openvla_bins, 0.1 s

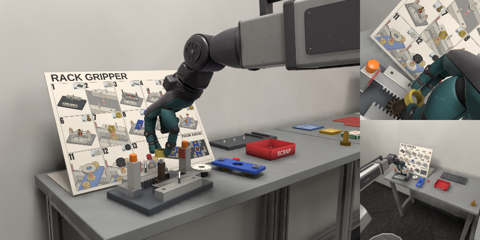R -40 62 726, 1 99 16, -74 -10 66, 20, tips 15 31 121, 24 66 123, 6 65 122, -8 28 65, -17 31 56. Camera 280, -1 -99 -16

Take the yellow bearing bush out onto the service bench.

130 118 128 128 128 129 15 128 128 128 128 128 128 128 128 128 128 128 128 128 128 128
